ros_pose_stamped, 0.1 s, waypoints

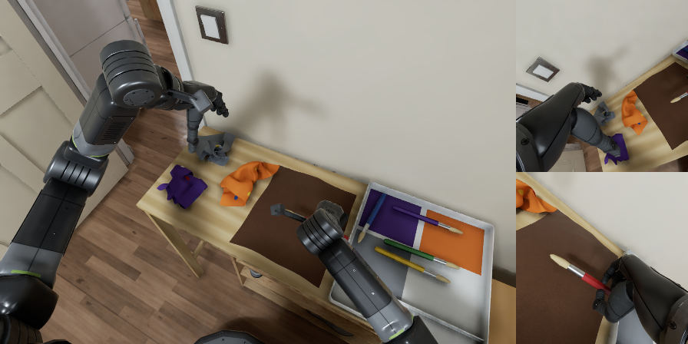R 530 -86 897, 0 0 -100, 100 -2 0, 3, tips 18 33 107, 18 58 107, 7 45 64, -10 42 57, -21 41 52. L 498 190 1184, 0 0 -100, -100 0 0, 96, tips 15 12 123, 21 -106 124, 4 -106 125, -13 -107 122, -28 -104 102. Base. Camera 182 -123 1613, 50 31 -81, 47 -88 -5
right_pose: {position: {x: 0.5299, y: -0.0859, z: 0.8969}, orientation: {x: -0.713, y: -0.701, z: 0.001, w: 0.001}}
right_gripper: {position: 0.0034}
right_thumb: {thumb_x: 0.0184, thumb_y: 0.0329, thumb_z: 0.1067}
right_index: {index_x: 0.0185, index_y: 0.0577, index_z: 0.1070}
right_middle: {middle_x: 0.0066, middle_y: 0.0449, middle_z: 0.0639}
right_ring: {ring_x: -0.0103, ring_y: 0.0424, ring_z: 0.0572}
right_little: {little_x: -0.0215, little_y: 0.0409, little_z: 0.0524}
left_pose: {position: {x: 0.4983, y: 0.1902, z: 1.1845}, orientation: {x: 0.707, y: -0.707, z: -0.002, w: 0.000}}
left_gripper: {position: 0.0960}
left_thumb: {thumb_x: 0.0150, thumb_y: 0.0120, thumb_z: 0.1231}
left_index: {index_x: 0.0211, index_y: -0.1057, index_z: 0.1242}
left_middle: {middle_x: 0.0040, middle_y: -0.1062, middle_z: 0.1253}
left_ring: {ring_x: -0.0126, ring_y: -0.1069, ring_z: 0.1215}
left_little: {little_x: -0.0282, little_y: -0.1044, little_z: 0.1022}
base: {forward: 0.0000, left: 0.0000, turn_left: 0.000}

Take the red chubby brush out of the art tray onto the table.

right_pose: {position: {x: 0.5325, y: -0.0539, z: 0.8898}, orientation: {x: -0.728, y: -0.686, z: -0.001, w: 0.000}}
right_gripper: {position: 0.0003}
right_thumb: {thumb_x: 0.0177, thumb_y: 0.0356, thumb_z: 0.1050}
right_index: {index_x: 0.0187, index_y: 0.0539, index_z: 0.1052}
right_middle: {middle_x: 0.0066, middle_y: 0.0450, middle_z: 0.0640}
right_ring: {ring_x: -0.0104, ring_y: 0.0427, ring_z: 0.0570}
right_little: {little_x: -0.0211, little_y: 0.0409, little_z: 0.0523}
left_pose: {position: {x: 0.4984, y: 0.1905, z: 1.1842}, orientation: {x: 0.707, y: -0.707, z: 0.000, w: 0.000}}
base: {forward: -0.0003, left: 0.0000, turn_left: 0.000}
